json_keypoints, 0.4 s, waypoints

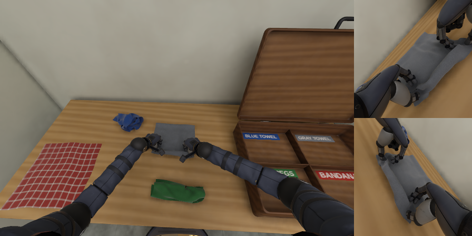R 510 -67 16, 2 0 -100, 91 42 2, 23, tips 15 28 124, 24 65 125, 6 67 125, -10 41 64, -21 39 59. L 539 117 16, 3 0 -100, -93 36 -2, 21, tips 15 -29 124, 24 -65 125, 6 -65 125, -10 -41 64, -22 -40 58. Base. Head 0 50. Camera 127 0 771, 64 0 -77, 0 -100 0
{"right": {"points": [507.2, -66.4, 135.5, 490.4, -75.6, 15.1, 529.7, -57.4, 16.0], "thumb": [15.0, 27.7, 124.0], "index": [23.7, 65.4, 125.3], "middle": [6.1, 66.6, 124.8], "ring": [-10.2, 40.9, 64.0], "little": [-21.4, 38.5, 59.4]}, "left": {"points": [535.5, 116.9, 135.9, 519.5, 123.9, 15.4, 557.6, 109.3, 16.4], "thumb": [15.1, -28.8, 124.5], "index": [23.5, -64.7, 125.4], "middle": [6.2, -64.6, 125.4], "ring": [-9.8, -40.6, 64.3], "little": [-21.5, -39.9, 57.6]}, "base": [0.0, 0.0, 0.000], "head": [0.000, 0.872]}

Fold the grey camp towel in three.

{"right": {"points": [500.5, -69.8, 135.3, 471.0, -84.8, 14.6, 535.4, -54.9, 16.1], "thumb": [15.0, 12.5, 123.9], "index": [23.7, 74.4, 125.3], "middle": [6.1, 82.2, 124.7], "ring": [-10.2, 39.9, 66.0], "little": [-21.1, 38.6, 59.8]}, "left": {"points": [528.0, 120.2, 134.7, 499.5, 131.9, 13.9, 562.4, 107.8, 15.6], "thumb": [15.0, -11.5, 123.4], "index": [23.6, -74.7, 125.5], "middle": [6.2, -74.6, 125.4], "ring": [-9.8, -40.6, 66.3], "little": [-21.6, -38.9, 59.7]}, "base": [-0.1, 0.0, 0.000], "head": [0.000, 0.875]}
